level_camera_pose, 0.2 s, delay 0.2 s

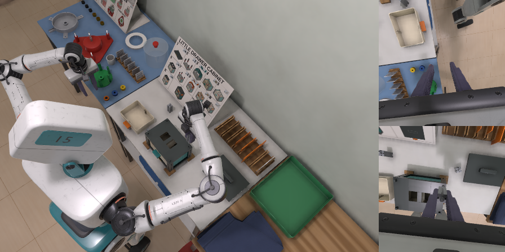R 62 1183 543, 0 100 1, 62 1 -79, 21. L -406 1155 764, 0 100 0, -78 0 -63, 44. Base. Camera 1402, 4 89 45, 100 -5 0
R515796386500600501562501421021 L399789441500600500422500437044 B500500500

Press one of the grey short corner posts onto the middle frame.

R516800384500600500563500422000
